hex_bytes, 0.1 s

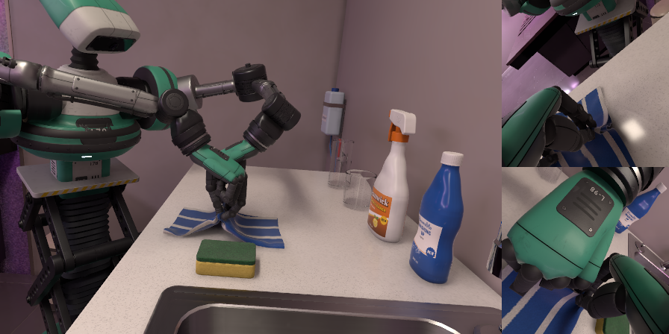R -35 247 617, -1 100 0, 100 1 -5, 0, tips 16 40 125, 24 50 126, 6 50 125, -10 43 56, -22 42 51. L -39 248 710, 0 100 0, 100 0 -5, 0, tips 14 -38 125, 23 -50 125, 6 -50 125, -10 -43 56, -22 -42 51. Camera 304, 2 24 97, 100 -7 0

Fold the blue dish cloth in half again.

7FE7B87CC800800800FFF8008008008008008008008008008008008008008008008037B17CC800800800FFF800800800800800800800800800800800800800800800
